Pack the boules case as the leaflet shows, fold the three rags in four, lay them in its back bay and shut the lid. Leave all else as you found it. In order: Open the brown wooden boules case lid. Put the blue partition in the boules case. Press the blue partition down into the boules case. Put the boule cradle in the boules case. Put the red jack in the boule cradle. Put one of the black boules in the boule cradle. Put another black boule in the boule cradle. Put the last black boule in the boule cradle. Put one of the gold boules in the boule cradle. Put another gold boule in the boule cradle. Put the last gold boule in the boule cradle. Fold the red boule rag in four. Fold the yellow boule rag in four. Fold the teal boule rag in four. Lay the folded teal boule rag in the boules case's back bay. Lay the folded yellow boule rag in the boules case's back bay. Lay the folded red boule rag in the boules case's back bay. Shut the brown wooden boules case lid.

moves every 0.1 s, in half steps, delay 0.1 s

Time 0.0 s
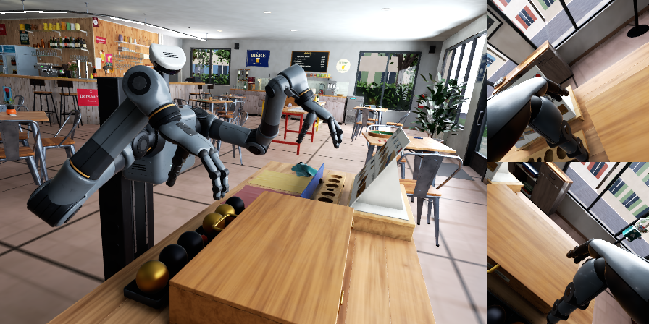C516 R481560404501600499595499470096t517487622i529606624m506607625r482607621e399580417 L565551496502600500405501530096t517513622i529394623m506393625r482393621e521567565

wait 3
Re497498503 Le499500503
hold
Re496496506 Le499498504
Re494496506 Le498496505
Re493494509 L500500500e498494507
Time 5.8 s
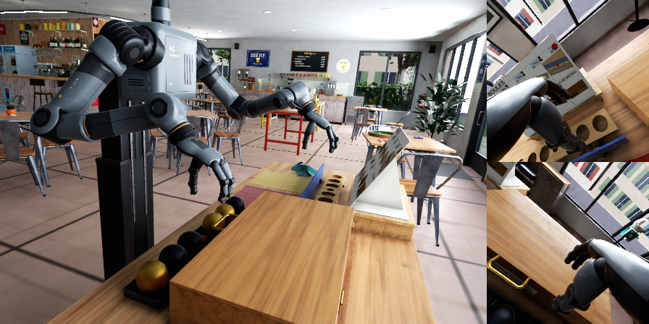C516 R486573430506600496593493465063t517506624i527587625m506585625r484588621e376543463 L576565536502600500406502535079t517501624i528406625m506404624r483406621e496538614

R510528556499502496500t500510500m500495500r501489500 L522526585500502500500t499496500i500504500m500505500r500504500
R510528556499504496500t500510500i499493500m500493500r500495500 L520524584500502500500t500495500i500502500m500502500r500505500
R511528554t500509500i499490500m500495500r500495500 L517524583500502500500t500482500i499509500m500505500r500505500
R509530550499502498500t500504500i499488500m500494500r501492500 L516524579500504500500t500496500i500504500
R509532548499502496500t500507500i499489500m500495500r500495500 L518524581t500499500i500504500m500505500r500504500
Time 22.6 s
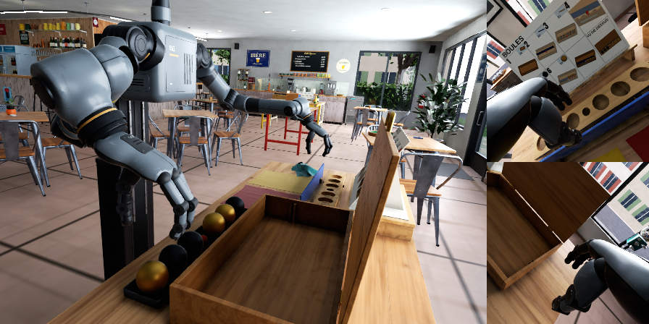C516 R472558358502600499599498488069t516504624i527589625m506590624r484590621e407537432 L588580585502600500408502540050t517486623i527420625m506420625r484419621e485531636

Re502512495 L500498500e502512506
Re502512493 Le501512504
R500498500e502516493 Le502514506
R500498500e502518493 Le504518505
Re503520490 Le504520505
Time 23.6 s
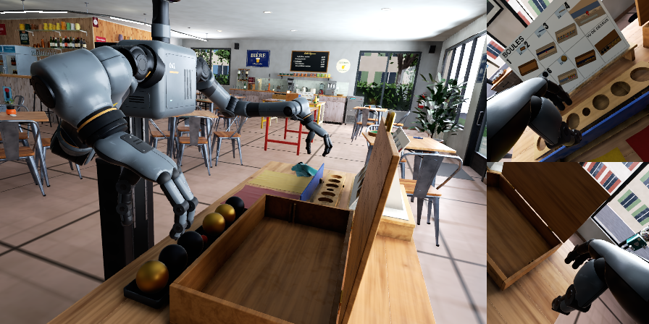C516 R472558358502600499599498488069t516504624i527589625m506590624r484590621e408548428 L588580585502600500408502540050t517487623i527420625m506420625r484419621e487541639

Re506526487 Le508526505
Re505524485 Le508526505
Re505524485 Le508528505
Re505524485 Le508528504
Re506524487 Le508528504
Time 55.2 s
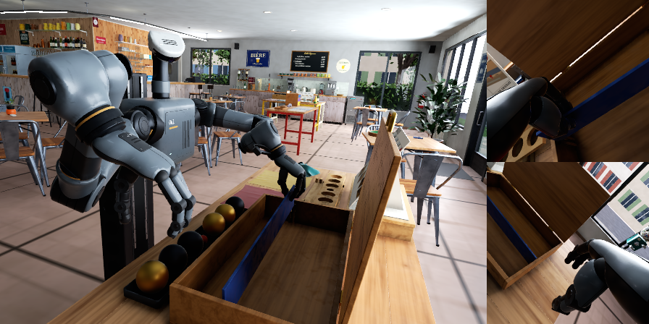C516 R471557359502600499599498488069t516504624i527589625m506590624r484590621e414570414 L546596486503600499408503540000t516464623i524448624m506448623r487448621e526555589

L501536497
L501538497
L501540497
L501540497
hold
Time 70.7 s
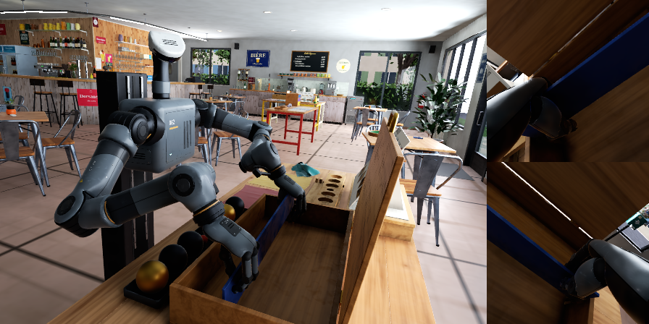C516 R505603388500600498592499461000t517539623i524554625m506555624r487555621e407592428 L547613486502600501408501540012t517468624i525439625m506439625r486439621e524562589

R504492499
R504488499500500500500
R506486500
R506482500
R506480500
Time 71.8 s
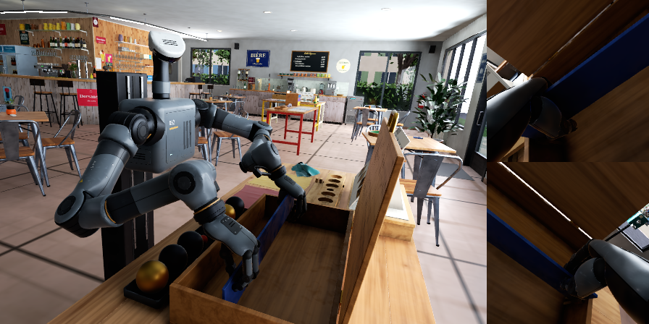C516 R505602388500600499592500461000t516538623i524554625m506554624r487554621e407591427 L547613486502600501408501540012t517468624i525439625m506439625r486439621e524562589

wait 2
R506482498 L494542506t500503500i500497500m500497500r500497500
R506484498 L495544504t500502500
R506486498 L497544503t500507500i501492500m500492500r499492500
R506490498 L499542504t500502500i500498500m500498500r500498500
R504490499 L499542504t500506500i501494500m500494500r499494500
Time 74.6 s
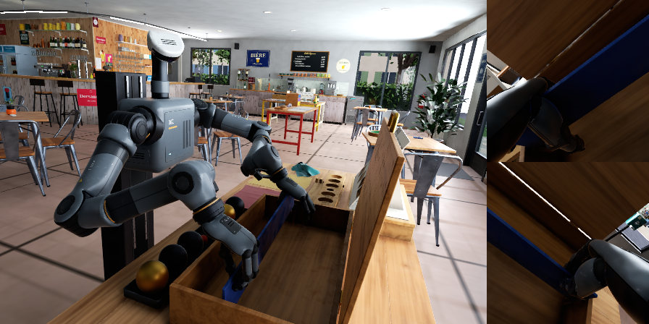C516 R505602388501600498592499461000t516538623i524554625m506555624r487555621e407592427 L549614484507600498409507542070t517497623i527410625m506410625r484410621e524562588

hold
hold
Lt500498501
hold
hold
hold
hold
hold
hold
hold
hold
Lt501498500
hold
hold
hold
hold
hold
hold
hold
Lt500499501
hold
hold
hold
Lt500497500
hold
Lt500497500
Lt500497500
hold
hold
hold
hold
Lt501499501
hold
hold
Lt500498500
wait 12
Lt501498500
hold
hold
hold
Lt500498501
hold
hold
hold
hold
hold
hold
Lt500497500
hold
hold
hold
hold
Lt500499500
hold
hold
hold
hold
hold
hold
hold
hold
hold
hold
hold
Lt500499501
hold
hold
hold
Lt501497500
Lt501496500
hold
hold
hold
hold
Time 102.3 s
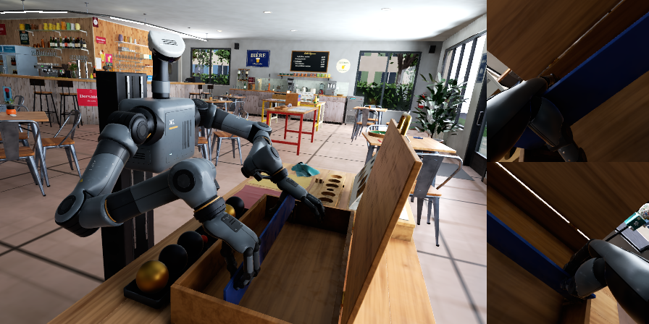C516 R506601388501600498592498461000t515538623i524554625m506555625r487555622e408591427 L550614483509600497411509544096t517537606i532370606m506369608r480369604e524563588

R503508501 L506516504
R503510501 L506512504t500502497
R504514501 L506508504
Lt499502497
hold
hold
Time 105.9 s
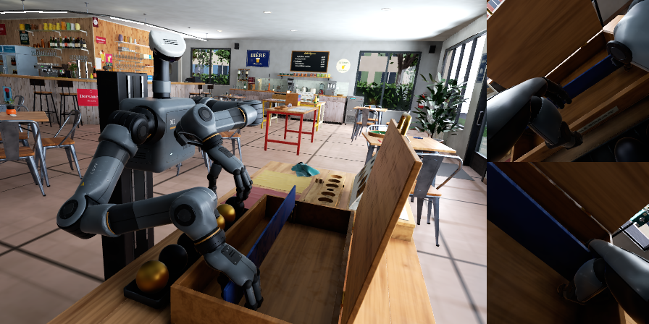C516 R506618388500600499592499461022t517527623i525566625m506566625r486566621e405596432 L495584447499600500407499538053t517487624i527419625m506417625r484414621e510536542

Lm500498500
hold
Lt516494501i501491499m500496501
Lt542472495i503472493m500484501r499490500
Lt553448479i505453480m500459496r497469496
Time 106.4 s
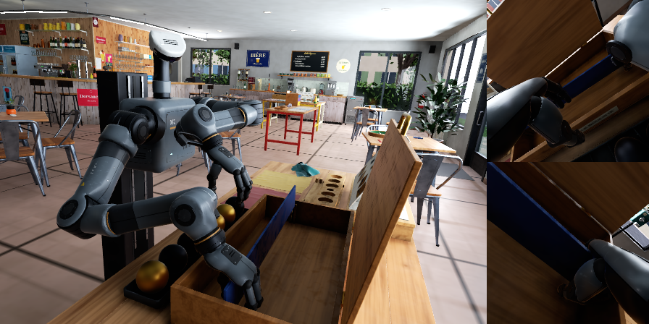C516 R506618388500600499592499461022t517527623i525566625m506566625r486566621e405596432 L495583447499600500407499538060t536483625i528404624m506409626r484412621e510536542

Lt537431461i505456475m500444481r495452484
Lt499431455i503476483r496460481
Li501491492r497474482
Lt488484490i501495495m500492492r499493494
Lt496500502i498517512m500503503r500501501
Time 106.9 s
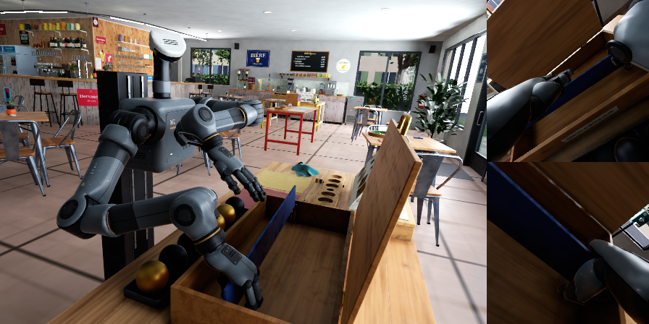C516 R506618388500600499592499461022t517527623i525566625m506566625r486566621e405596432 L495583447499600500407499538027t562399575i533360600m506353606r478359601e510536542

Lt500512512i493567516m500544520r503530517
Lt492521519i492594485m500594503r507579510
Lt480529521i495572452m500596456r508596470
Lt478521513m500558443r505567444
Lt485514507r501522450
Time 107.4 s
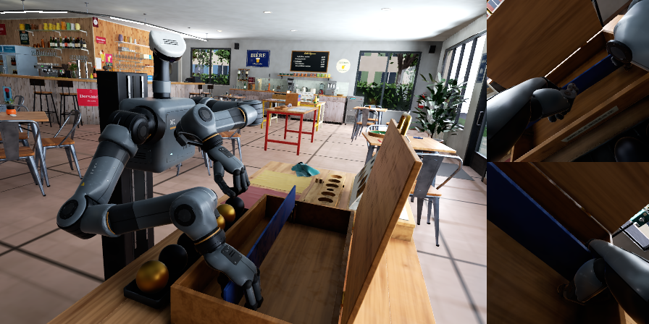C516 R506618388500600499592499461022t517527623i525566625m506566625r486566621e405596432 L495584447499600500407499538000t546428599i524458573m506459580r487462583e510536542

Lt492504500
Lt496504502i500500498m500500494r500499493
Rt500502500i500498500m500498500r500498500 L500502500i500500498m500499495r500500497
R497504499t501504499i500497499 L502508499
Rt500502500i500497500m500498500 L504516499t498501501i500500498
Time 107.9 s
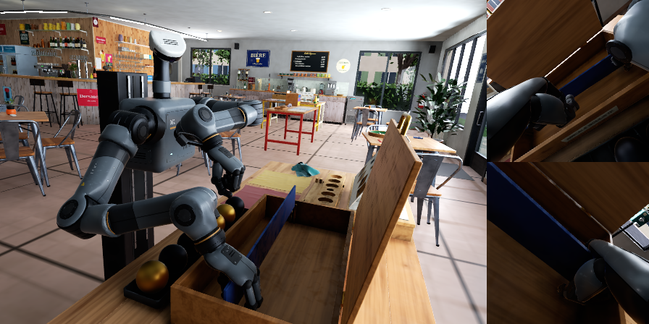C516 R506618388500600499592499461019t517529623i525564625m506565625r486565621e405596432 L495584447499600500407499538000t539435602i525458568m506460565r487463559e510536542

R496504499t500504500i500495500m500495500r500496500 L506526498t498500500i500500498
Rm500495500r500496500 L508536497499502498500
R496506501t500503500i499495500m500495500r500496500 L509542495i500500498
R496506501t500504500i500495500m500495500r500496500 L506544494499502498500
Ri499495500m500495500r500496500 L504544494i500500498
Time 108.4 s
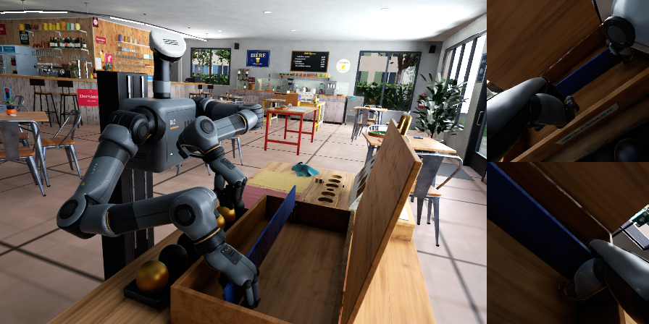C516 R506618388500600499592499461008t517534623i524558625m506558625r486560621e405596432 L497594446500600500408500539000t538436603i525457567m506460565r487463559e511540542

R496506501t500504500i499494500m500495500r500496500 L502544495499502498500
Rt500504501m500495500r500496500 L503544497
Rt500504500r500495500 L503540497e497510497
Rt500505500r500501500 L501536497
R494506502t501508497i499492498m500497499r500498499 L498532501
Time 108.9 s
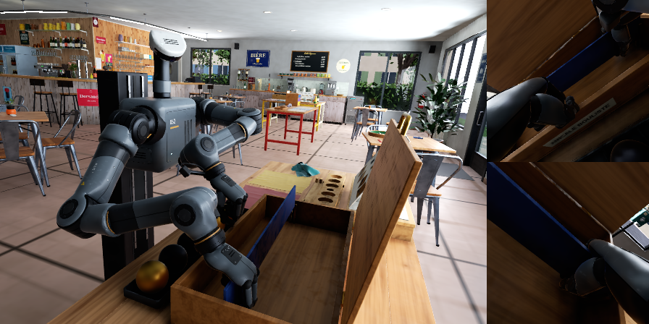C516 R506618388500600499592500461000t517539624i524553625m506552625r487556621e405595432 L498605445501600500408501540000t538436603i525457566m506460565r487463559e510544541

Rt503521491i499485494m500494497r500496498 L497528503
Rt505532483i498477489m500490494r500494498 L500524500
Rt505532482i498476488r500494498 L501524502
Rt505532482i498476488m500490494 L501528504t499500502
Rr500494497 L503528503
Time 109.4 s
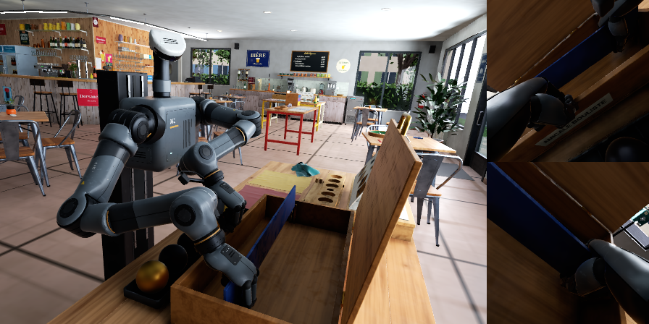C516 R506618388499600500592500461000t516542622i524552625m506550624r487555621e405595432 L497608445502600498408503540000t538434598i525457566m506460564r487463559e510547541

Rr501493497 L503528503t498501504
L503528503507498502500
Lt498501505
hold
Lt497502506
Lt497502507
R496500499 L503528503
R496498499 L503530503t497503508
R496494499 L503532503t497503508
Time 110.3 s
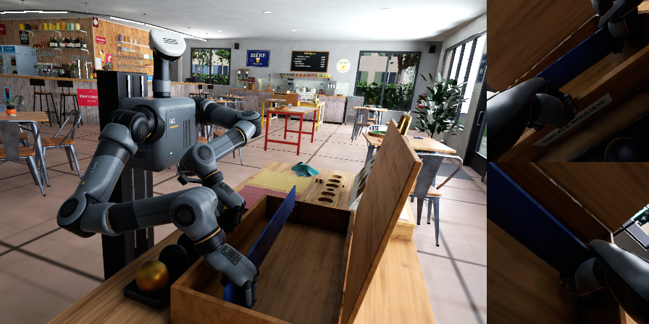C516 R506618388499600500592501461000t516543622i524552625m506550624r487556621e405595432 L497609445503600496408504540000t537434598i525456566m506460564r487463559e510547541

R496492499 Lt497504509
R496490499t506532482r500494498 L503534503
R496486499 L503536503t497505510
R497484499 L503538503t497505511
R497480499 Lt496506511
R498476501 Lt496506512
R498474501 Lt496507512
R497470499
R499468498 Lt497508512
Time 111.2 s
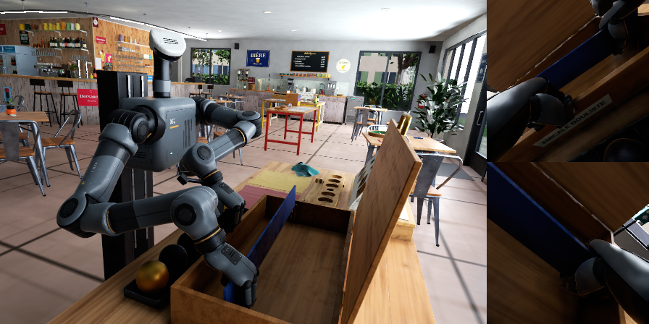C516 R505618388498600501592502461000t516543622i524553626m506551624r487556622e405595431 L497608445503600495408505540000t537434599i525456566m506460564r487463559e510547541

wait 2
R497468499 Lt496509513
R496466499
hold
R496464501
R496462499 Lt497509513
R494460500 Lt497510513
R494458502
R494458502
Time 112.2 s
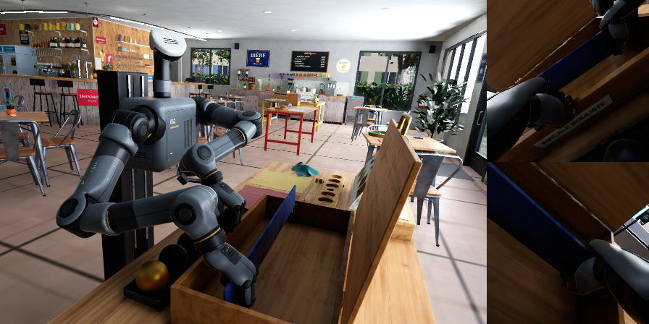C516 R505618388498600501592503461000t517544622i524555626m506552625r487557622e405595431 L497608445503600495408505540000t537434600i525456566m506460564r487463559e510547541

R496456501
R496454501 Lt497510513
hold
Lt497510513
hold
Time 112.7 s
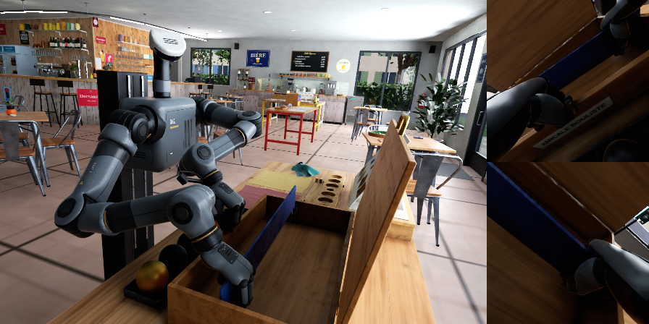C516 R503618389498600501592503461000t517544622i524555626m506552625r487557622e404595432 L497608444503600495408505540000t537435600i525456566m506460564r487463559e510547541

Lt497511513
R504456501 L503542509
R504458501
R506462500
R508466499
R508470497
R509476497
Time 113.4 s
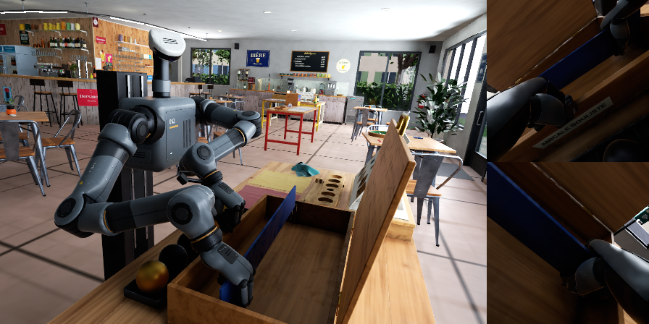C516 R504618389498600501592502461000t517543622i524555626m506552625r487557622e404595432 L497608444503600495408505540000t537434600i525456566m506460564r487463559e510547541

R511480496
R511484496 Lt497512513
R512486498 L505540507
R514490497
R513494495
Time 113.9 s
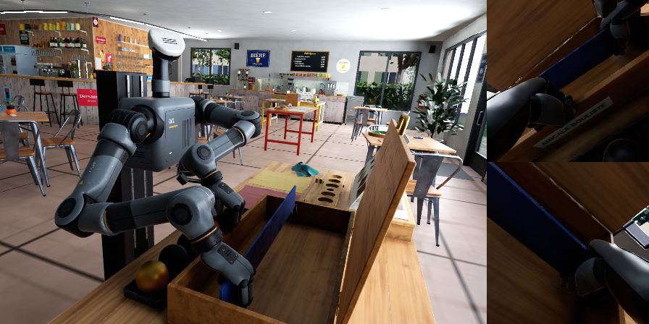C516 R504618388500600500592500461000t516542623i524552625m506550624r487555622e404595432 L497608445503600495408505540000t537434600i525456566m506460564r487463559e510547541

R514498497 Lt497513513
R516500496
R514502497i498478489m500492495 L505540507t496513513
R514500497
Lt496514514
hold
Rt504527487i499484493m500495497r500497499 L505538507
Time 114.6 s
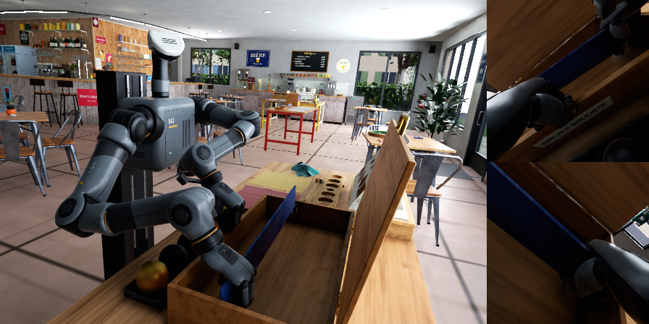C516 R505618388500600499592499461000t516540623i524550625m506548624r487553621e404595432 L497608445503600496408504540000t537434599i525456566m506460564r487463559e510547541

Rt501510497i500495498m500498499r500499500 L505526507
Rt500499500i500501500m500501500r500501500 L505508507t496515514
R512500498i500502500m500502500r500502500 L503480509t495514513e502482499
Rt501502499i500504500m500503500r500503500 L502452512t495513511e506470504
R502500499t501504498i500504500m500503500r500503500 L505432515t497510508i500501499e511466513
Rt502502498i501508500m500508500r499506500 L520428525t502496496e520466527
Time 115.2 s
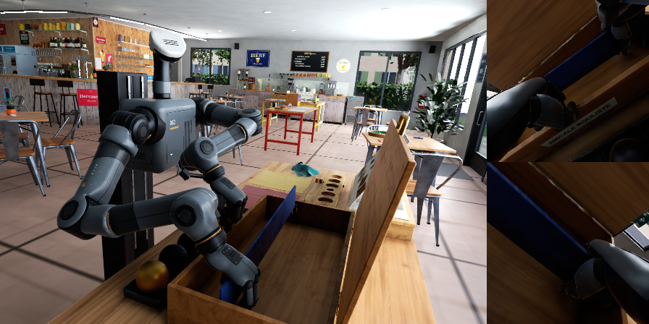C516 R507618388500600499592499461004t515531625i524552624m506551623r487555621e405596432 L498601447501600499408501539000t533447613i525457565m506460564r487463559e511542543

R497500499t502496498i501512500m500513501r499509500 L534442536t504490492
Rt502489499i501515501m500514501r499512500 L546454545t504489491
R500488500t501488499i501511500m500512501r499510500 L552460549t502496496
R499476503t500493500 L555462552t501496496
R500454500t500500501i500502500r500502500 L558462554
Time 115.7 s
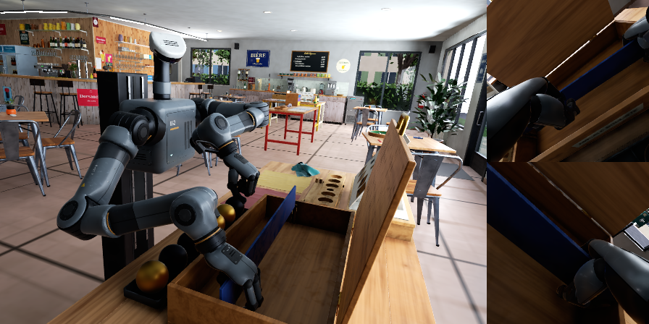C516 R506616388501600498592499461030t517521623i526569625m506568624r485569621e405596431 L509587457501600500408501539000t537440606i525458565m506460564r487463559e519537556

R500440500t500503501 L560464555t500496497e526484567
R501428497 L562470554t500496497e522484567
R502424499 L564476553e517488566
R497426503 L568482552e514492567
R493430509 L570486551
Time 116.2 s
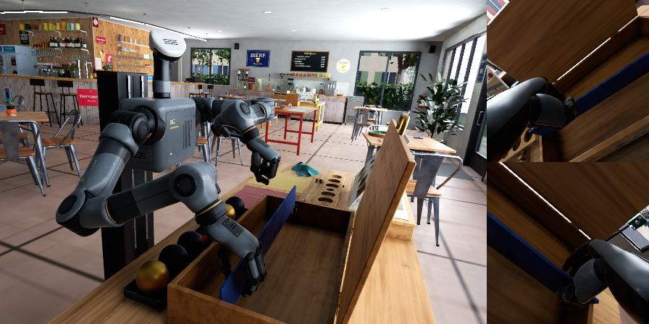C516 R506599387500600498592499461030t517523624i526570625m506570625r485570621e409590425 L525579471501600500408501540000t538438604i525458565m506460564r487463559e525534574

R487444522 L569496550
R483454536 L566504546
R477470549 L557508539
R472480557 L545508530
R468488565 L533506522
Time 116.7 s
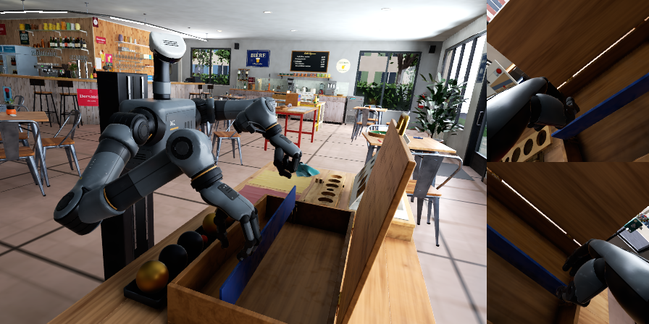C516 R502586396501600498592499461030t517523624i526570625m506570625r485570621e406589425 L542579483501600500408501539000t538438604i525458565m506460564r487463559e526535587

R469492568 L523504515
R469494567 L512502509
R466496564
R468498554
R475496543e491516522
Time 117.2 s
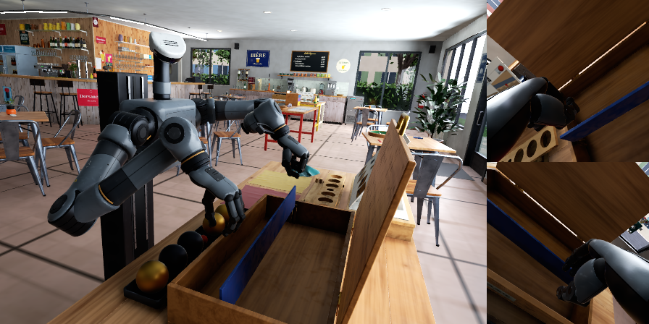C516 R493584414501600498592499461030t517523624i526570625m506570625r485570621e400593430 L546580486501600500408501539000t538438604i525458565m506460564r487463559e526536589

R484496527500502500500e554564555
R491500522500500500500e617598589
R499504520503498501500e600570570
R502502512e546522526
Re511500502
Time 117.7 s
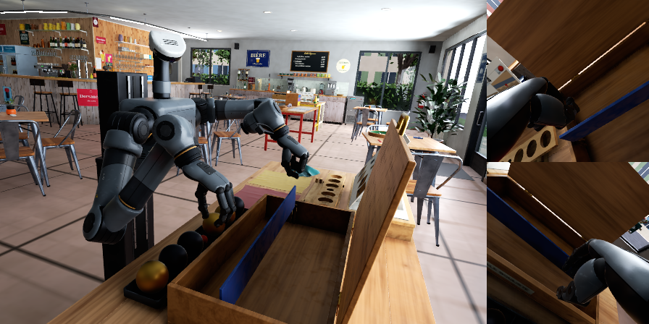C516 R490584421501600499592498461030t517523624i526570625m506570625r485570621e416608444 L547580486501600500408501539000t538438604i525458565m506460564r487463559e526535589

L497498499
hold
hold
R501500502e511504507 L503502501
Re519508512 L500502500
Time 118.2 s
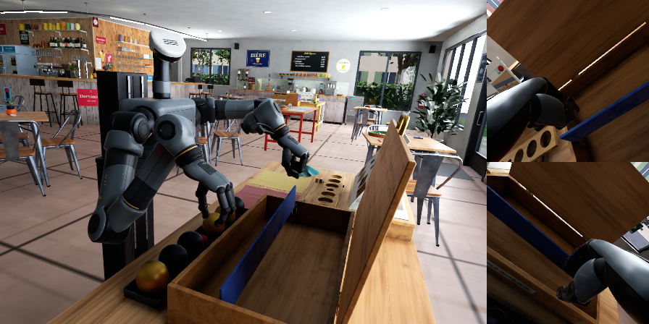C516 R490584421501600499592499461030t517523624i526570625m506570625r485570621e417608445 L546580486501600500408501539000t538438604i525458565m506460564r487463559e526535589

L500502500
hold
hold
hold
Lt499500500i500501503m500500501
Lt499514512i500497526m500498514r500501506
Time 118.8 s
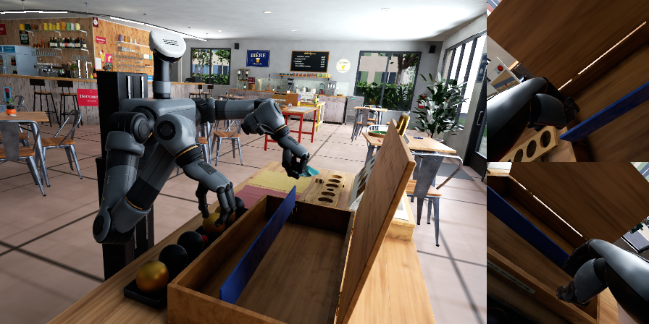C516 R490584421501600499592499461030t517523624i526570625m506570625r485570621e419609446 L546580486501600500408501539000t537438604i525458565m506460565r487463559e526536589

Lt496552522i502462551m500479540r500495529
Lt489582510i506421540m500439547r498462553
Lt484580490i507418512m500416526r494422543
Lt485548484i505449491m500435504r493419516
Lt489522485i502482491
